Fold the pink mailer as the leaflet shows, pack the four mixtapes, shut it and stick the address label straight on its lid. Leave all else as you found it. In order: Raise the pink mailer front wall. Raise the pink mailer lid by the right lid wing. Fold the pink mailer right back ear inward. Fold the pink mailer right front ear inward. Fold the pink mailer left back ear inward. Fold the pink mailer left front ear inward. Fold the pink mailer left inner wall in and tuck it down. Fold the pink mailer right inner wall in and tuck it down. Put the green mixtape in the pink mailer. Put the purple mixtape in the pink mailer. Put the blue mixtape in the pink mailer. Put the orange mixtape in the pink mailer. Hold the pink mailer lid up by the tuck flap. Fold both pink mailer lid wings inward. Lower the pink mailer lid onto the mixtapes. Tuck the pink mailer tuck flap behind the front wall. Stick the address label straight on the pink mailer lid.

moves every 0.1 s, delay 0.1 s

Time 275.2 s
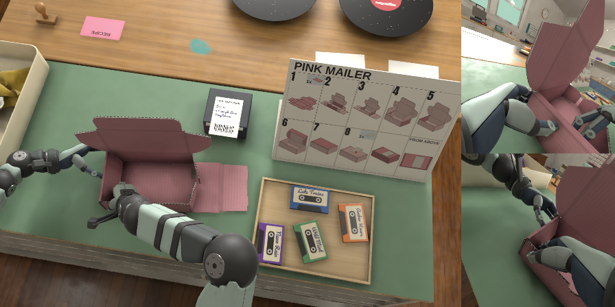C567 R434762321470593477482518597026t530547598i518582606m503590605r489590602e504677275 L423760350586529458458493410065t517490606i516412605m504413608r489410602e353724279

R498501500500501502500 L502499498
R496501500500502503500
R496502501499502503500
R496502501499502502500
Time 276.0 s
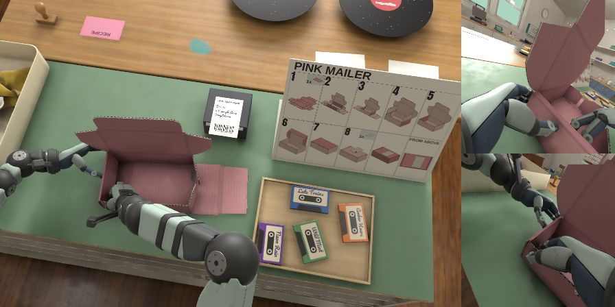C567 R431763322463590477484518597026t530545599i519579607m503590605r489590602e505680276 L423760350586529458458493410065t516490606i516412605m504412608r489410602e353724279

R497502500500500502500 L503500497
R497502499i498512497
Ri497516495
R498500500i497515495
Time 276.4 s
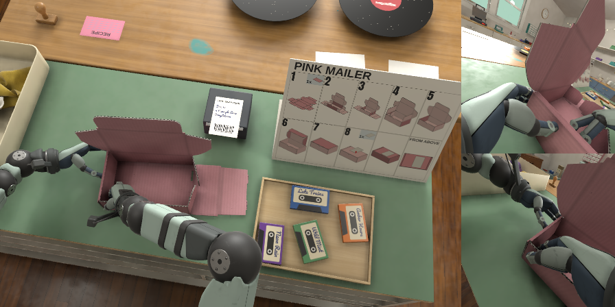C567 R431763322461589477484518597028t530546599i517583606m503590605r489590602e506681276 L423759350586529458458493410065t516490605i516412605m504412608r489410602e353724279

Ri500513494
Ri504510495
Ri509505498
R499500500
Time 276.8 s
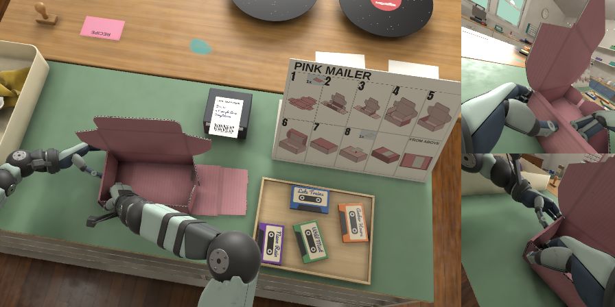C567 R430764322461589477484518597034t530546599i515595601m503590605r489590602e506681276 L423759350586529458458493410065t516490605i516412605m504412608r489410602e353724279

R498500500
R496500500
R495500500 L504500497
R494501500 L505500497
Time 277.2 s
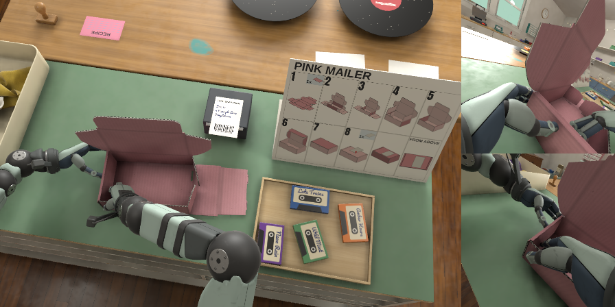C567 R430764322461589477484518597034t530546599i517596601m503590605r489590602e505681277 L423759350586529458458493410066t516490605i516412605m504412608r489410602e353724279

hold
R495501500i506501500 L506500496
R495501500500499501500
hold
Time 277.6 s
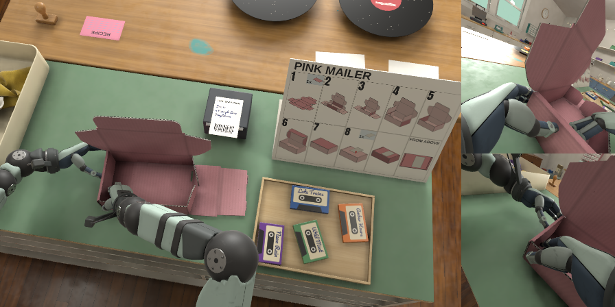C567 R429764322461590478485517597035t530545599i517596601m503590605r489590602e504681277 L423759350586530458458493410066t515491605i516412605m504412608r489410602e353724279

hold
R496501499
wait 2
R496502499
R495503499
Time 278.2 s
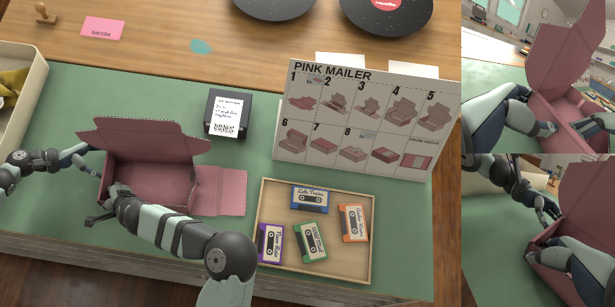C567 R429764322461589478485517597035t530545599i517595601m503590605r489590602e504682277 L423759350586530458458493410066t515491605i516412605m504412608r489410602e353724279

hold
R496503499
R496504499
R496504499
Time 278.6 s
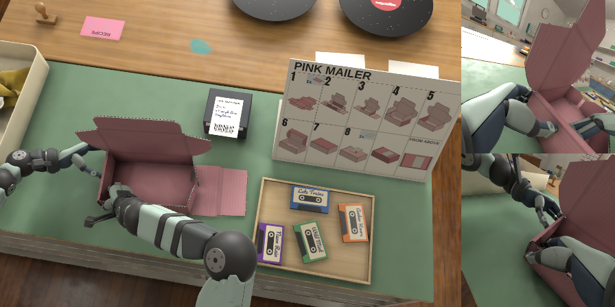C567 R429765322461589479486517597035t531545599i516596601m503590605r489590602e504682277 L423759350586530458458493410066t515491605i516412605m504412608r489410602e353724279

hold
hold
hold
R497502499
R499503499
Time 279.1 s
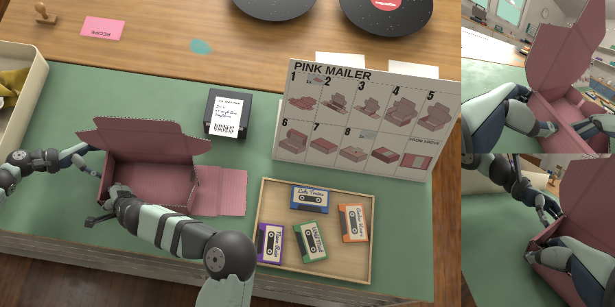C567 R429765322461589479486517597035t531545599i516597601m503590605r489590602e504682277 L423759350586529458458493410066t515491605i516412605m504412608r489410602e353724279

R501502499
R503501499
R504501499
R505500499
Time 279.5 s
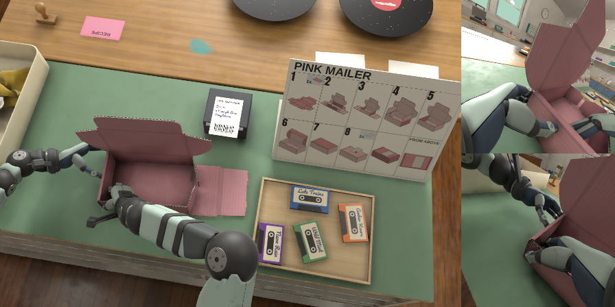C567 R430766322461589478485517597036t533545599i518597601m503590605r489590602e505682277 L424759350586529457457493410067t515491605i516412605m504412608r489410602e353724279

R506499499 L504500497
R507498499
R506497499
R505497499
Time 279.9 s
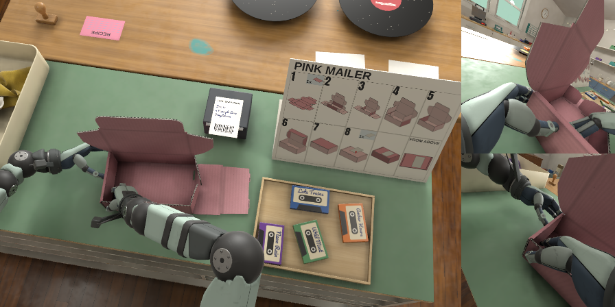C567 R433765321461589477484518597035t532545599i520597601m503590605r489590602e507682276 L425760349586529458458493410066t517491606i516412604m504412608r489410602e353724279

hold
Ri502498501
Rt498505498i502496502
hold
R501499499500501500500
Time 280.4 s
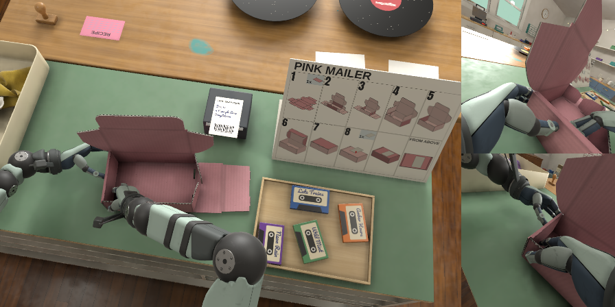C567 R433765321461589477484518597035t532545599i521596601m503590605r489590602e508682276 L425760349586529458458493410066t517490606i516412604m504412608r489410602e353724279

R500499499500503500500
R500499499500506500500
R499499498500509500500
R500499498500511500500
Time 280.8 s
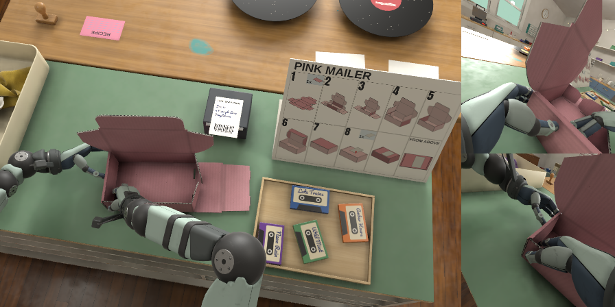C567 R433765321460589480490518598034t532545599i522594602m503590605r489590602e507681276 L425760349586529458458493410065t517490606i516412604m504412608r489410602e353724279

R500499497500513500500
R500499497500513500500
R499500497500511500500i501498501
R500500498500508500500i502497501
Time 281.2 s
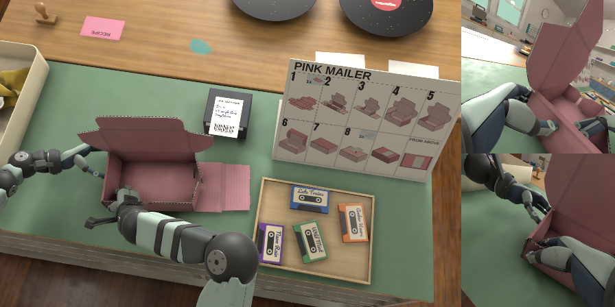C567 R433765321457589487508518598034t531545599i522594602m503590605r489590602e503679276 L425760349586529458458493410065t517490606i516412604m504412608r489410602e353724279

Ri502496502
hold
hold
R501499501500497500500i502498501
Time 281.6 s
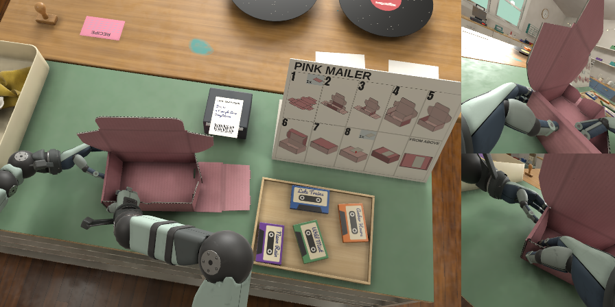C567 R432765320456589489513518598032t531545599i524591604m503590605r489590602e502679276 L425760349586529458458493410065t517490606i516412604m504412608r489410602e353724279

R501498502499493499500
R501498503498489498500
R501499504497486497500
R500499504497485497500
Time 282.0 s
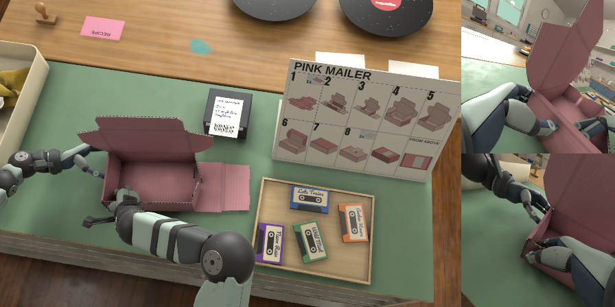C567 R433765321460590483502520598032t531545599i524590604m503590605r489590602e503679276 L425760349586529458458493410066t517490606i516412604m504412607r489410602e353724279

R500499504497485497500
R499499503497485497500
R499500502497486498500
R498501502497489498500
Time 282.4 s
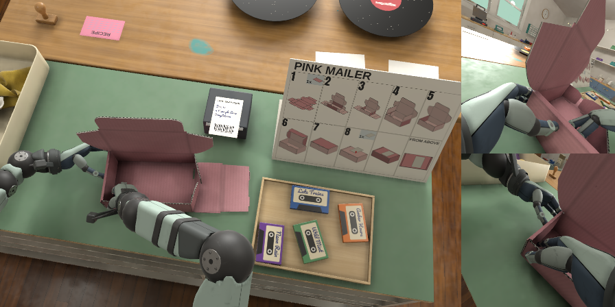C567 R433765322469591471483524595033t532544600i523591604m503590605r489590602e502680277 L424760350586529458458493409066t517490606i516411604m504411607r489410602e353724279

R498502501497492498500
R498503500497495499500
R498504500t496506498i504500500
R498504500498499500500
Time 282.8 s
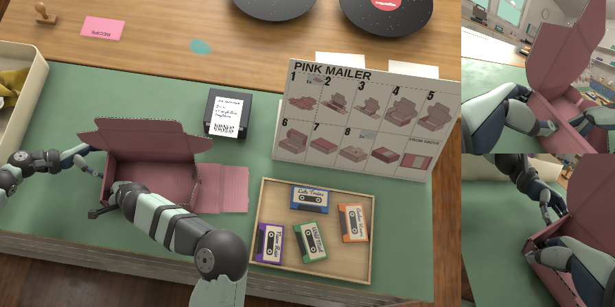C567 R433765323474590466476528593033t533544600i522589604m503590605r489590602e500680277 L424760350586530458458493409066t516490606i516411604m504411607r489410602e353724279

R498504499
Rr501502499
Rr501503499
Rr501504499
Rt497507497r500504499
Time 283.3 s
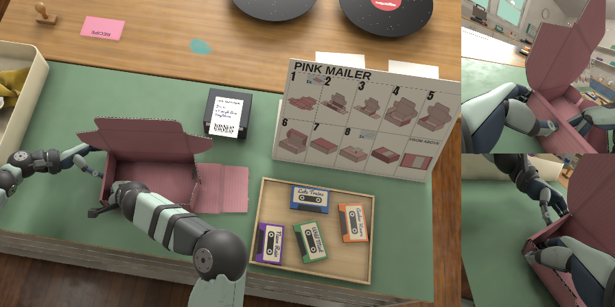C567 R433765323474590466476528593033t532543600i522589604m503590605r490590602e500681277 L424760350586530458458493410066t516490606i516411604m504411607r489410602e353724279

Rr500505499 L502500498
Rr498504499 L497501501
L492502504500499500500
L487502503500493500500
L485500500501487501500
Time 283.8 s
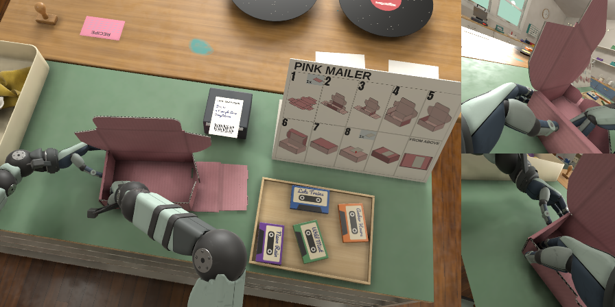C567 R432765323474590466476528593033t532545600i522590604m503590605r491593601e499681277 L421760351587529461461493408065t517490606i516412605m504413608r489410602e352724279

Rr498497501 L487499496501483501500
Rr497494502 L491498493501483501500
Rr496492502 L493499488503486502500
Rr494489503 L495498484506489504500
